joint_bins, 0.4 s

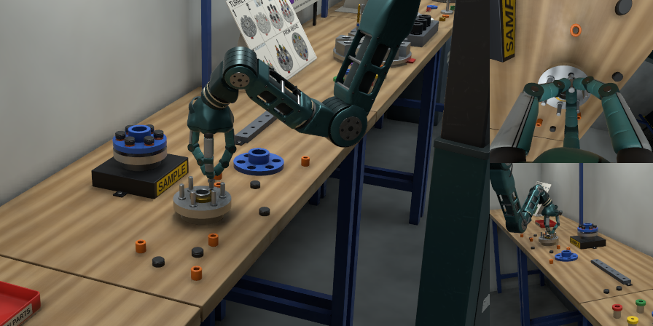R joints -58 16 113 -33 -101 -139, 337 301 87, 0 0 -100, -100 -5 0, 5, tips 0 -11 152, 10 6 152, -9 5 152. Torso joints 725. Base. Camera -645 1514 760, 55 -74 -39, -80 -60 1

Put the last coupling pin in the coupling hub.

128 126 125 128 132 131 0 128 128 128 128 128 128 128 128 128 128 128 128 128
